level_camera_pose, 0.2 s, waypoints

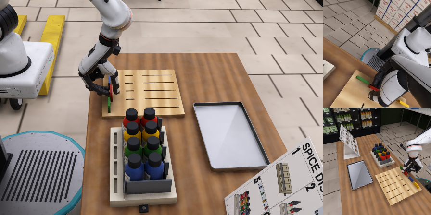R -154 754 951, 31 95 2, -95 31 -5, 13, tips 21 30 177, 28 64 169, 7 65 168, -14 57 94, -30 55 85. Base. Camera 1644, 4 65 76, 100 -6 0
R461689488531595502405531495013t500500500i500500500m500500500r500500500l500500500 B500500500

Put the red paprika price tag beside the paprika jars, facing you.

R462689488531595502405531495013m500500499r500500499l500501499 B500501500
